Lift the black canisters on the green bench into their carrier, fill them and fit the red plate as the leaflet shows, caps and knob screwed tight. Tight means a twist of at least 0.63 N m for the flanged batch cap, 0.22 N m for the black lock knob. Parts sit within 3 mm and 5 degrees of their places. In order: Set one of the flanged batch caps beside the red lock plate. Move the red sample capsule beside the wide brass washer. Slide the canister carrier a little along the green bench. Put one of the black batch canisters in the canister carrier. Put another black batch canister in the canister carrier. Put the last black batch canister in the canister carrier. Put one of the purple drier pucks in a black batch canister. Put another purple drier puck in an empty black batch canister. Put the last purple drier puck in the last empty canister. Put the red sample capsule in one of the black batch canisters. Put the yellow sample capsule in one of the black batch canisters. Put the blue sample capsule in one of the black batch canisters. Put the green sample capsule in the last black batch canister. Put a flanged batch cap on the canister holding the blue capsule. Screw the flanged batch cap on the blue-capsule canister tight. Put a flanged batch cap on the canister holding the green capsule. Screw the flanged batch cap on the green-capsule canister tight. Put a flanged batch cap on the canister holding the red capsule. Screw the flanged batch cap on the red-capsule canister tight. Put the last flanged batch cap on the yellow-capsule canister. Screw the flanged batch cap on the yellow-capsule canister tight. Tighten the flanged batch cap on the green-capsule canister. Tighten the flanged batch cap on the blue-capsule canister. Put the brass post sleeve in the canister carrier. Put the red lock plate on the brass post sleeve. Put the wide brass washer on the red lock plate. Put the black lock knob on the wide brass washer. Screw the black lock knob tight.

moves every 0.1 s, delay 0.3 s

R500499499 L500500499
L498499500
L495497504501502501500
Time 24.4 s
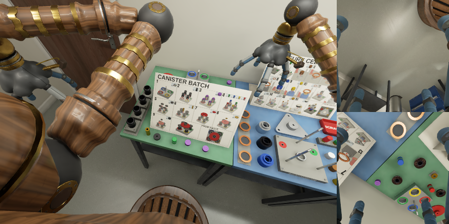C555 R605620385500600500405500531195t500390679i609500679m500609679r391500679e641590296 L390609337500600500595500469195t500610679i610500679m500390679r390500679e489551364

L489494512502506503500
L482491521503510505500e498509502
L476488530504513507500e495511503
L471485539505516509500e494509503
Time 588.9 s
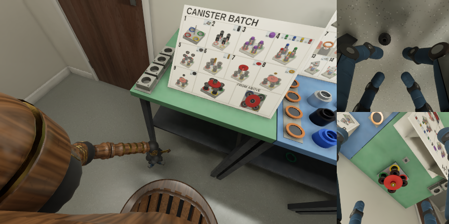C555 R605528385500600500405500531195t500390679i609500679m500609679r391500679e625504293 L473797340500600499584500446056t500538679i538500679m500462679r462500679e403658305

hold
L499500501
L499500502
hold
hold
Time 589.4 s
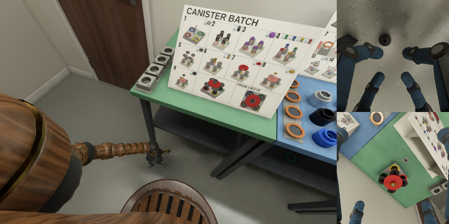C555 R605528385500600500405500531195t500390679i609500679m500609679r391500679e625504293 L474797340500600500584500446056t500538679i538500679m500462679r462500679e403658305

hold
L502511505t500496500i496500500m500504500r504500500
L504523510t500496499i494500498m500505499r505500499
L506526511t500498500i498500500m500501500r501500500
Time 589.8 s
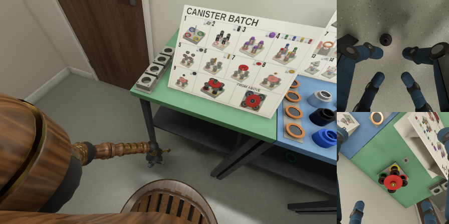C555 R605528385500600500405500531195t500390679i609500679m500609679r391500679e625504293 L473797340500600500584500446056t500538679i538500679m500462679r462500679e403658305

L506525510t500498499i497500499m500503499r502500499
L504523507t500494498i491500497m500508497r508500497e529507504
L502521504t500499500i499500500m500501500r501500500
L501519503t500497499i495500498m500505498r505500498
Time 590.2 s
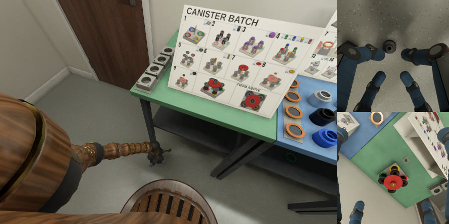C555 R605528385500600500405500531195t500390679i609500679m500609679r391500679e625504293 L475809345500600499584499446049t500534678i534500678m500465678r466500678e416662306

L501517501t500503501i505500502m500496502r496500502
R500499499 L500510500
hold
Lt500501501
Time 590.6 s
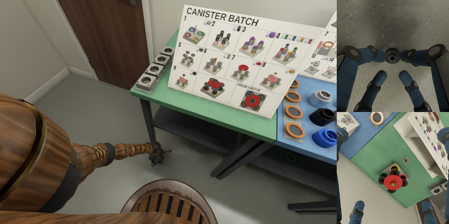C555 R605528385500600500405500531195t500390679i609500679m500609679r391500679e625504293 L476818346500600499584499446041t500531677i529500677m500470677r470500677e427665306

hold
L500500500t500499500i499500500m500501500r501500500
L500505499t500497499i496500499m500504499r504500499
L500511499t500499500i499500500m500501500r501500500
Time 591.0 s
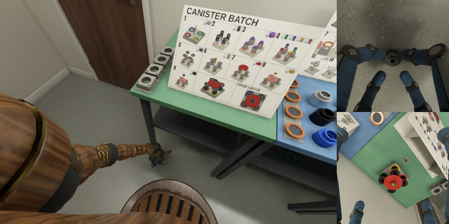C555 R605528385500600500405500531195t500390679i609500679m500609679r391500679e625504293 L476819346500600500584500446048t500534679i533500679m500466678r466500678e427665306

L500513499
L500511500
L500506500
hold
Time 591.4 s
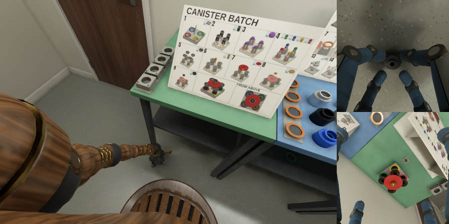C555 R605528385500600500405500531195t500390679i609500679m500609679r391500679e625504293 L476823346500600500584499446045t500532679i531500678m500468678r468500678e434666306

L500499500
hold
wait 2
Lt500501500
hold
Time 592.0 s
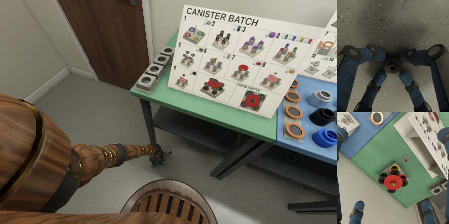C555 R605528385500600500405500531195t500390679i609500679m500609679r391500679e625504293 L476825346500600500584500446045t500533679i532500678m500468678r468500678e437666306

hold
L500500499m500499501
hold
Li501500501
hold
Lt500500501
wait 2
Li502500501
Lt500494500i495500500m500505500r504500500
L499499500t500489500i489500500m500511500r510500501
Lt500488500i488500500m500513500r511500501
Lt500494500i494500500m500506500r505500500
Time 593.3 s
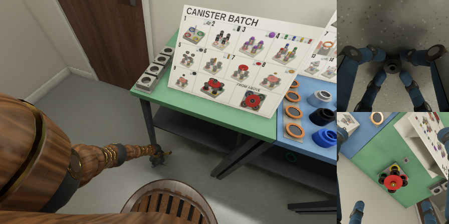C555 R605528385500600500405500531195t500390679i609500679m500609679r391500679e625504294 L476825346500600500584500446045t500532679i532500679m500468679r468500678e437666307

Lt500495497i493500496m501507496r507500496
L501501498t500491493i487500491m501514491r513500491
L501500498t500489493i484501490m501517490r516500490
Lt500488493i482500490m500519490r517500490
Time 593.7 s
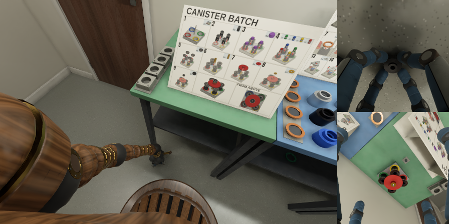C555 R605528385500600500405500531195t500390679i609500679m500609679r391500679e625504294 L476824347500600500584500446034t500525681i526500681m499472681r473500681e437666307

L499498500r517500492
hold
hold
Lt500494497i491500496m500509496r509500496
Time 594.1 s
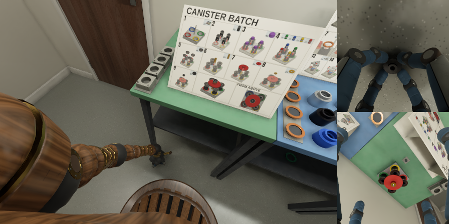C555 R605528385500600500405500531195t500390679i609500679m500609679r391500679e625504293 L476824346500600500584500446032t500524679i526500679m500473679r474500678e437666306

Lt500500501i499500500m500501500r500500499
Lt500501500i501500500m500499500r499500500
Lt500501500i501500500m500499500r499500500
Lt500502499i502500499m500498499r499500499
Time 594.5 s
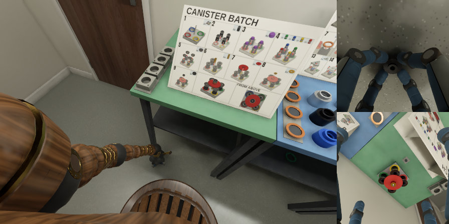C555 R605528385500600500405500531195t500390679i609500679m500609679r391500679e625504293 L476824346500600500584500446034t500525679i526500679m500472679r473500679e437666306

Lr498500499
hold
Lt500502500i501500500r499500500
L500500499i501500500r500500501
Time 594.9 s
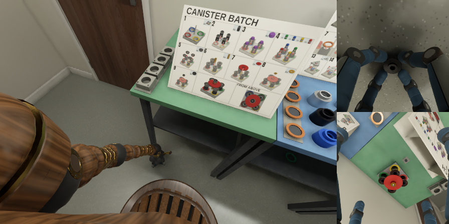C555 R605528385500600500405500531195t500390679i609500679m500609679r391500679e625504293 L476824346500600500584500446038t500528679i528500679m500470679r471500678e437666306

L500501499
L500501499m500501500
L500501500
hold
Lt500498500i498500500m500502500r502500500
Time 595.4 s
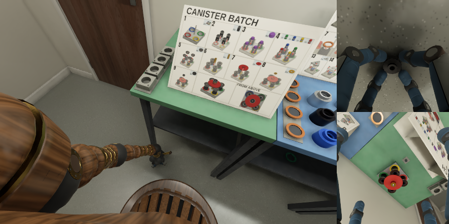C555 R605528385500600500405500531195t500390679i609500679m500609679r391500679e625504293 L476825346500600500584500446040t500529679i529500679m500470678r470500679e437666306

Lt500492500i493500500m500507500r508500500
Lt500498499i498500499m500502499r502500499
Lt500494497i492500496m500509496r509500496
Lt500491494i486499492m500514492r515500492
